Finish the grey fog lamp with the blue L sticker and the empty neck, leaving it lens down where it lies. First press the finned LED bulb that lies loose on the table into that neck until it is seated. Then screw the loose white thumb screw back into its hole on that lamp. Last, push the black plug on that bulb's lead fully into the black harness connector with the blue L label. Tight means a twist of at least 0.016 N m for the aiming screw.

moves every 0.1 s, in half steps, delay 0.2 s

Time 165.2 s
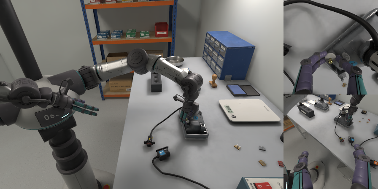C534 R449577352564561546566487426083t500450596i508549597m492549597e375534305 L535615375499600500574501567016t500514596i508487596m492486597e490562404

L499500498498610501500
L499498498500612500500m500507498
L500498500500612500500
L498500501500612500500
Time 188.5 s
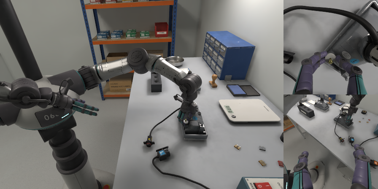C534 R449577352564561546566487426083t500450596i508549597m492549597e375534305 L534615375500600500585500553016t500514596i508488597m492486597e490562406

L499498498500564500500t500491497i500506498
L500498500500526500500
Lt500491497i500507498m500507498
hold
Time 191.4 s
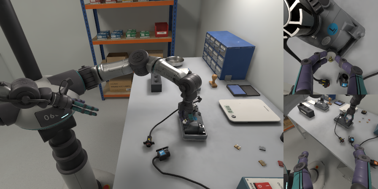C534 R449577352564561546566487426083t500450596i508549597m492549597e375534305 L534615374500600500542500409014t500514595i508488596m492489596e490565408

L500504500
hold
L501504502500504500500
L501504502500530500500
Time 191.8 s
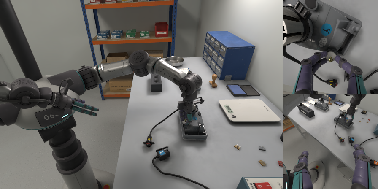C534 R449577352564561546566487426083t500450596i508549597m492549597e375534305 L534615374499600500523500403013t500514595i508488596m492489597e490565407

L500504500500554500500
L501504502500542500500
L501504502500518500500
hold
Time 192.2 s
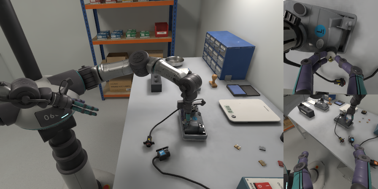C534 R449577352564561546566487426083t500450596i508549597m492549597e375534305 L534615374499600500503500400013t500513595i508488596m492489596e491565408

hold
L500500500
hold
hold
hold
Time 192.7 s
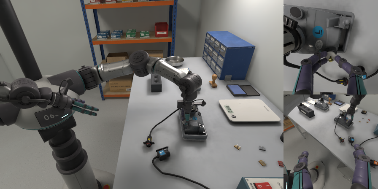C534 R449577352564561546566487426083t500450596i508549597m492549597e375534305 L534614374499600500495500400013t500513595i508488596m492489597e491565408

L500500500
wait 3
Li500505499m500504498
Lt500496499i500504500m500503499
Lt500502500i500498500m500497499
Lt500508501i500493500m500492500
Lt500509501i500491500m500491500
Lt500509501m500492501
Lt500504500
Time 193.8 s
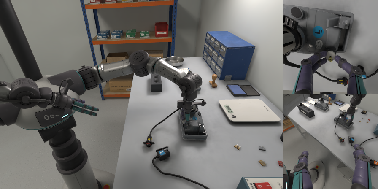C534 R449577352564561546566487426083t500450596i508549597m492549597e375534305 L534614374499600500495500400015t500514595i508487596m492487596e490565408

hold
hold
hold
R510506498500502500500t500502500i500498500m500498500 L500486500t500501500i500499500m500499500
R522512496502504499500t500505500i500495500m500495500 L498476501500498500500
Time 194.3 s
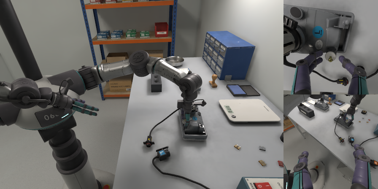C534 R449577352564561546566487426083t500450596i508549597m492549597e375534305 L534614374499600500495500400030t500521596i508480596m492480597e491565408

R534520494503506501500t500509500i500492500m500492500 L491470499500488500500
R542524493504508500500t500509501i500498501m500498501 L481472496500478500500t500502500i500498500m500498500
R547526493504510500500t500518502i500486502m500486502 L472482494498470501500t500505500i500495500m500495500
R547526493503510501500t500499500i500499500m500499500 L469494492498466501500t500508500i500491500m500492500
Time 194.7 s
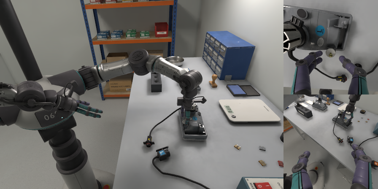C534 R453580351565561545564488424078t500455596i508544597m492544597e379535306 L533610374499600500499500400031t500522596i508479596m492479597e490563408

R546526491503510501500t500499499i500499499m500499499 L469498492501464502500t500508500m500492500
R546528491504510500500i500501498m500501498 L469500491501464502500
R546526491504510499500t500510500i500492500m500492500 L469500491498464501500
R547526493504510499500t500530496i500476499m500476499 L469500492498464501500t500501500
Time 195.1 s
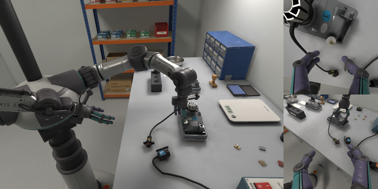C534 R463585350568560542559491419066t500462597i508539598m492539598e388536309 L527608372499600499522500403045t500528596i508472597m492473597e489561412

R547526493504510500500t500499499i500501499m500501499 L469498492499464503500
R548526490503510501500t500490499i500507499m500507499 L469498491501464502500
R548526490503510501500 L469500491500464500500
R547526493504510500500 L467500493498464501500
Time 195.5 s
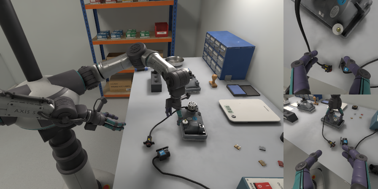C534 R473591348571559539553493415036t500479596i508526598m492526598e397540312 L521608370498600498547499412050t500531596i508470596m492470597e488559415

R546526491504510500500 L467500493499464503500
R546526491504510499500 L469502492499464503500
R546526491502510499500 L469506491500464500500
R547526493503508501500 L469508491500464500500
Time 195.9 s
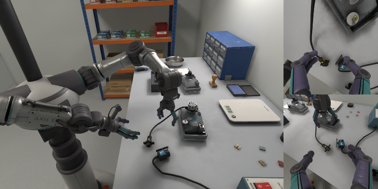C534 R483597346573559535546496411065t500461596i508538597m492538597e405546314 L514608369498600497569499427050t500531596i508470596m492470597e487557418

R547528493504508500500 L469510492499464503500
R546528491504510500500 L469514492499464503500
R543528494503510501500 L469514492498464501500
R540532498502506499500 L469512491500464500500
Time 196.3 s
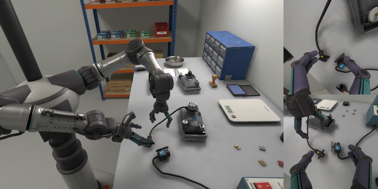C534 R493603344575558532541498409066t500461596i508538597m492538597e412555316 L507610367498600496585499448050t500531596i508470596m492470597e486556418

R530536501502504499500 L469512492501464502500
R523536504 L469512492499466503500
R515530505 L474510495498472501500
R510522505 L483506496500480500500
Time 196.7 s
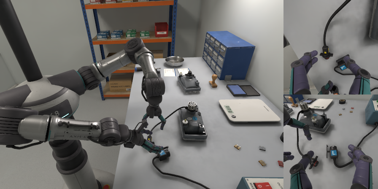C534 R502610344576558530536500407066t500461596i508538597m492538597e418565319 L501613365499600496596500472050t500531596i508470596m492470597e486555418

L490502497500490500500
hold
R500500500 L500500500
hold
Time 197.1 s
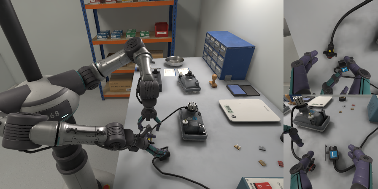C534 R504614344576557529536500407066t500461596i508538597m492538597e420571321 L497615364499600495599500487050t500531596i508470596m492470597e486554418

L500500500
R501502502t500502500i500498500m500498500 L500502500t500498500i500502500m500502500
R506514504t500505500i500495500m500495500 L500512500500502500500t500495500i500505500m500505500
R510526505 L499526498500504500500
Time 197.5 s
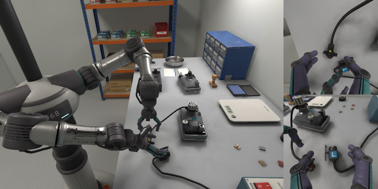C534 R504615344576557529536500407066t500461596i508538597m492538597e420571321 L497615364499600495599500487050t500531596i508470596m492470597e486554418

R515536507500498500500t500511500i500492500m500492500 L499534498500506500500t500496500i500505500m500505500
R515542507t500498500i500499500m500499500 L499538498500506500500t500499500i500501500m500501500
R513540506t500499500 L500534500t500488498i500509499m500509499
R509532507499498498500i500502500m500502500e500558517 L498528501t500499500i500501500m500501500
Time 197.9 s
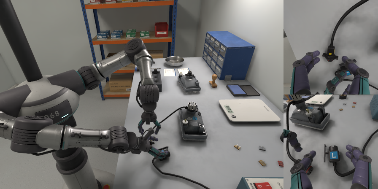C534 R506619345576557530536500407055t500467596i508533597m492533597e422577323 L497619364499600495599500485041t500527596i508474596m492474597e487556416

R506522511e494562513 L498522501t500496500i500503500m500504500
R504518499500502500500e494552513 L500516500t500503501i500499501m500499500
R502510493e497532510
Lt500501500
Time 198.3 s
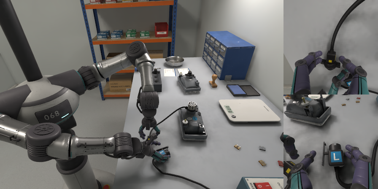C534 R509627347576557531538500407056t500466596i508533597m492533597e422590327 L497626364499600495599500483032t500522596i508478596m492478597e488558415

hold
Rt500503500i500498500m500498500 Lt500498500i500502500m500502500
Rt500506500i500495500m500495500 Lt500495500i500505500m500505500
R498500501 Li500505500
Ri500495500m500495500 Lt500495500i500506500m500505500
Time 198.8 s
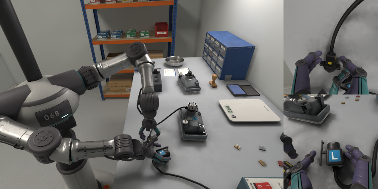C534 R509628346576557530537500407056t500466596i508533597m492533597e422594328 L497627364499600495599500483033t500523596i508478597m492478597e488558414

Ri500495500m500495500 Lt500495500i500506500m500505500
Ri500495500m500495500 Lt500495500i500506500m500505500
Rt500501500i500495500m500495500 Lt500495500i500506500m500505500
Rt500503500i500495500m500495500 Lt500495500i500506500m500505500
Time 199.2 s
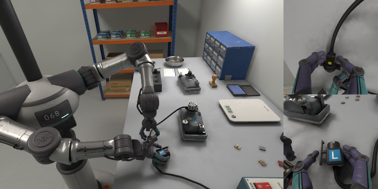C534 R509628346576557530537500407045t500471596i508528597m492528597e421594328 L497627364499600495599500483022t500517596i508484597m492484597e488558414

Rt500504500i500495500m500495500 Lt500499500i500502500m500505500
Rt500505500i500495500m500495500 Lt500492497i500507497m500505498
Rt500501500i500499500m500499500 Lt500477487i500518491m500516492
Rt500517496i500488497m500488497 Lt500467474i500527483m500525484
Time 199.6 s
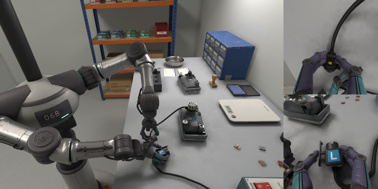C534 R509628346576557530537500407039t500473596i508523597m492523597e421594328 L497627364499600495599500483015t500514597i508488598m492487597e488558414

Rt500531486i500476491m500476491 Lt500466470i500529480m500527482
Rt500539476i500468485m500468485 Lt500467471m500527482
Rt500537477i500469485 Lt500468472m500528482
Rt500537477i500468484m500466484 Lt500469473
